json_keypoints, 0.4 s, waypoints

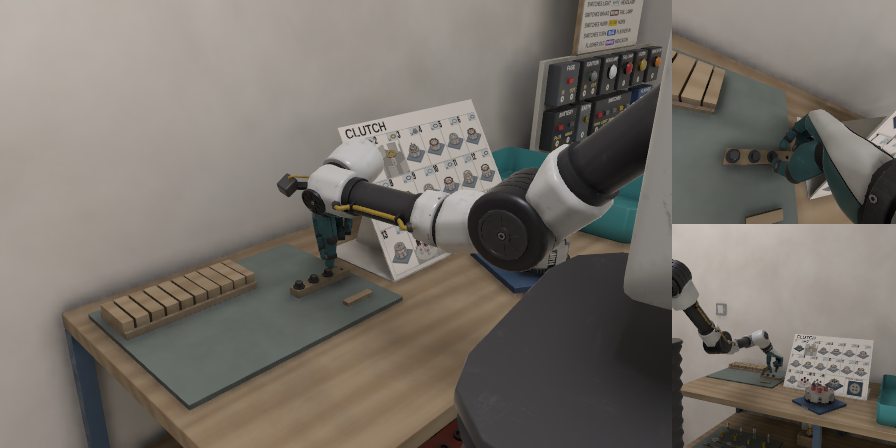R 620 -373 59, 0 0 -100, 81 -59 0, 9, tips 15 30 124, 15 64 125, 6 43 74, -10 40 66, -21 39 60. Base. Camera 19 395 512, 56 -74 -37, -80 -60 -1
{"arm": {"points": [619.9, -373.5, 179.3, 607.9, -364.6, 59.4, 631.3, -381.5, 59.3], "thumb": [15.4, 29.9, 124.4], "index": [15.2, 63.9, 125.3], "middle": [5.9, 43.4, 74.2], "ring": [-9.7, 40.4, 66.0], "little": [-21.3, 39.2, 59.6]}, "base": [0.0, 0.0, 0.000]}

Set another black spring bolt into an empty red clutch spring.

{"arm": {"points": [618.8, -373.9, 157.3, 606.8, -364.8, 37.3, 630.2, -382.5, 37.2], "thumb": [15.4, 28.9, 124.4], "index": [15.4, 62.9, 125.4], "middle": [6.2, 43.1, 73.9], "ring": [-9.8, 40.4, 65.3], "little": [-21.0, 39.3, 59.0]}, "base": [0.0, 0.0, -0.001]}
